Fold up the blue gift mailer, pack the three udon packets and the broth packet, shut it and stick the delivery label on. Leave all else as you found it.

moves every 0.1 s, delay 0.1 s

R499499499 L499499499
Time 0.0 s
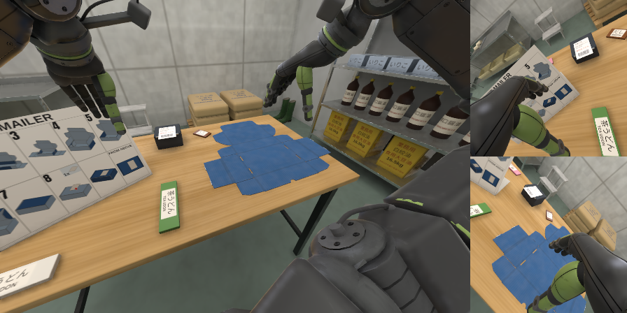C536 R531532344500600500436501577096t515488623i521606624m504606625r487607622l472604602e605522299 L434531331500600500564500423096t515512623i521394624m504394625r487393622l472396602e413523258 E460537

E509500
E531502
E562503
E595505
E623506
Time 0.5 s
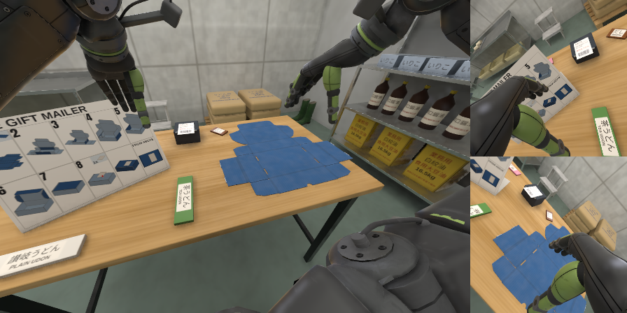C537 R549532338500600499449501586096t515488623i521606624m504606625r487607622l472604602e615522282 L451531340500600500551500414096t515512623i521394624m504394625r487393622l472396602e418522272 E469537

E641507
E646507
E639507
E619506
E589505
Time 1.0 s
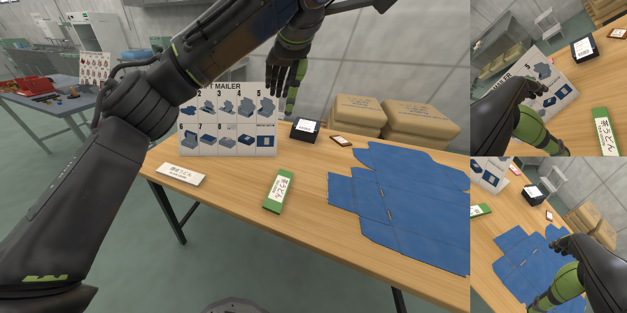C539 R609531278500600499520501598096t515488623i521606624m504606625r487607622l472604602e620521191 L538530345500600500480500402096t515512623i521394624m504394625r487393622l472396602e468522316 E512539

E553503
hold
hold
hold
hold
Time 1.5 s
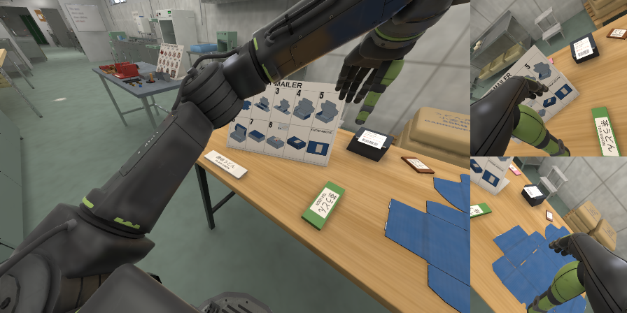C539 R618531250500600499543501590096t515488623i521606624m504606625r487607622l472604602e607521164 L565530332500600500457500410096t515512623i521394624m504394625r487393622l472396602e490521322 E526540

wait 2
R499498500 L499499500
R499495500e500497500 L499496500e501496499
R499489500e501491500 L499489500e501490499
R499482500e501484500 L499482500e501483499
R499476501e500478500 L499476500e501478498
R499473501e499476501 L499473500e502476497
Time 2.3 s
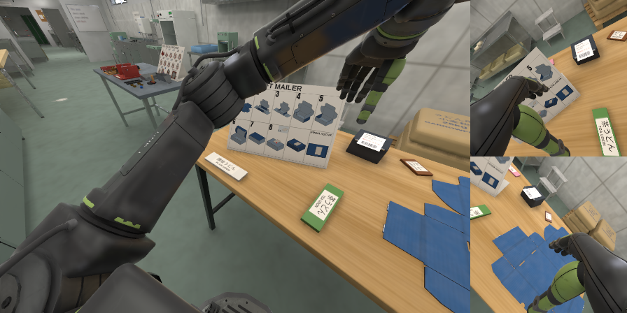C539 R618530250500600499543501590096t515488623i521606624m504606625r487607622l472604602e607521164 L565530332500600500457500410096t515512623i521394624m504394625r487393622l472396602e490521322 E526540

R498475500e500479500 L498476500e501478498
R499478500e500481500 L498479500e501480500
R499480500e501482499 L499481500e500480500
R499479500e501481500 L499479500e501479499
R499479500e501481500 L499479501e501480500
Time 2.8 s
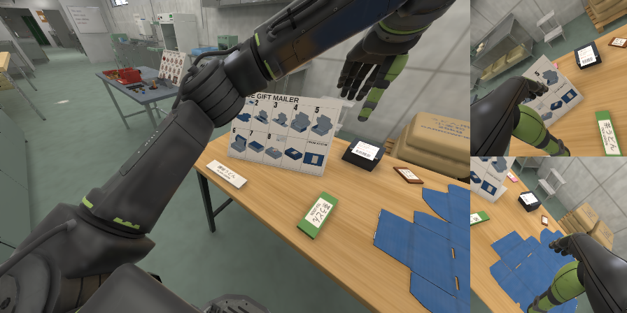C539 R618529250500600499543501590096t515488623i521606624m504606625r487607622l472604602e606520164 L565529332500600500456500410096t515512623i521394624m504394625r487393622l472396602e490520321 E526540

R499477500e500479500 L499477500e501478499
R498478500e501480500 L499478500e501479499
R498479500e501482500 L498480500e501480500
R499483500e502485499 L498484500e500483502
R499490500e503491499 L499490500e500489502
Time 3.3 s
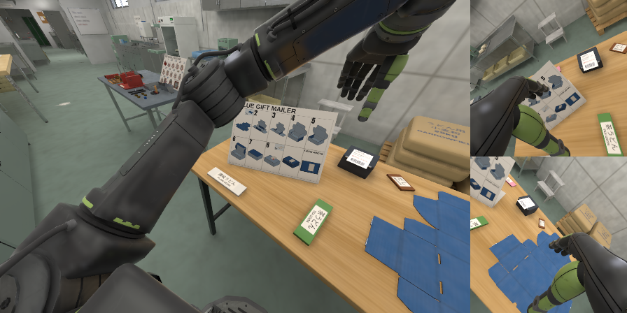C539 R618529250500600499543501590096t515488623i521606624m504606625r487607622l472604602e606520164 L565529332500600500456500410096t515512623i521394624m504394625r487393622l472396602e490520321 E526540

Le500495500
hold
hold
hold
hold
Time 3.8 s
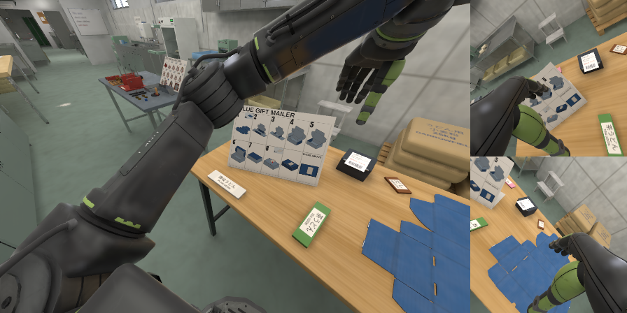C539 R618531250500600499543501590096t515488623i521606624m504606625r487607622l472604602e607521163 L566530332500600500457500410096t515512623i521394624m504394625r487393622l472396602e490521321 E526540

B500498499
B500493497
L499499499 B500486494
B500479491
B499472488
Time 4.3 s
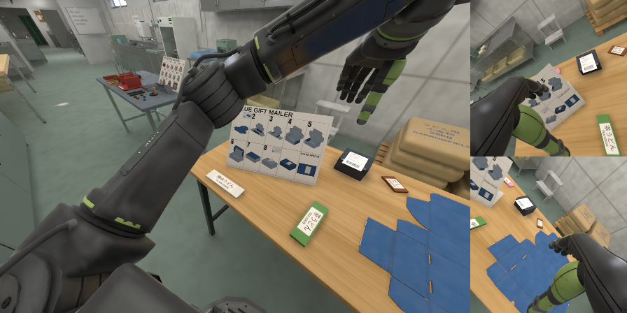C540 R618530250500600499543501590096t515488623i521606624m504606625r487607622l472604602e608521163 L566530332500600500457500410096t515512623i521394624m504394625r487393622l472396602e491521321 E526540

B499465485
B499459483
B499454481
B498450479
B498446477
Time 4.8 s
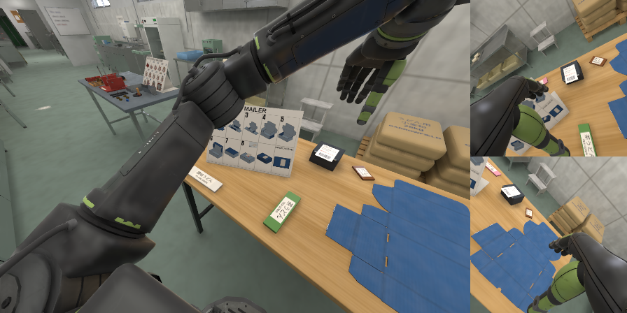C540 R618530250500600499543501590096t515488623i521606624m504606625r487607622l472604602e607521163 L566530332500600500456500410096t515512623i521394624m504394625r487393622l472396602e491521321 E526540

B498443476
B498442475
B498441475
B498442475
B498442475
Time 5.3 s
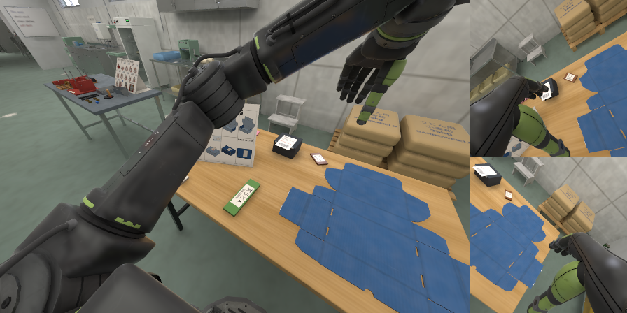C539 R618531250500600499543501590096t515488623i521606624m504606625r487607622l472604602e607521163 L566530332499600500456500410096t515512623i521394624m504394625r487393622l472396602e490521321 E526540

B498444476
B499448478
B499452479
B499456481
B499461484
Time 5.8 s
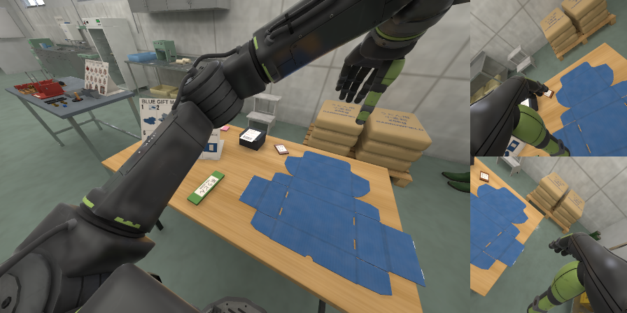C539 R618531250500600499543501590096t515488623i521606624m504606625r487607622l472604602e606521164 L565530332499600500456500410096t515512623i521394624m504394625r487393622l472396602e489521322 E526540

B499468486
B499475489
B499481492
B500488495
hold
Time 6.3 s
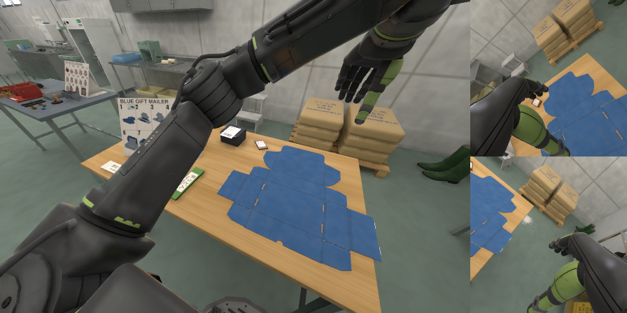C539 R617531250500600499543501590096t515488623i521606624m504606625r487607622l472604602e606520164 L565530333499600500457500410096t515512623i521394624m504394625r487393622l472396602e489521322 E526540

hold
hold
hold
hold
hold
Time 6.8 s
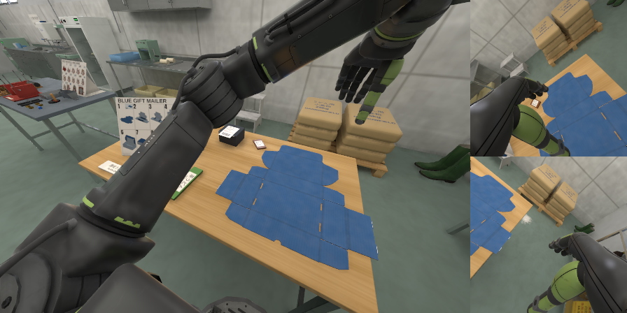C540 R618530250500600499543501590096t515488623i521606624m504606625r487607622l472604602e607521163 L565530332500600500457500410096t515512623i521394624m504394625r487393622l472396602e490521321 E526540

hold
hold
hold
hold
E497501
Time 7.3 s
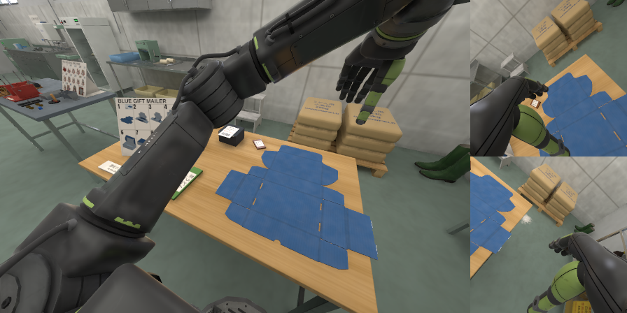C539 R618530250500600499543501590096t515488623i521606624m504606625r487607622l472604602e607521163 L565530332500600500457500410096t515512623i521394624m504394625r487393622l472396602e490521322 E526540

E479507
E450517
E422526
E410530
E421526
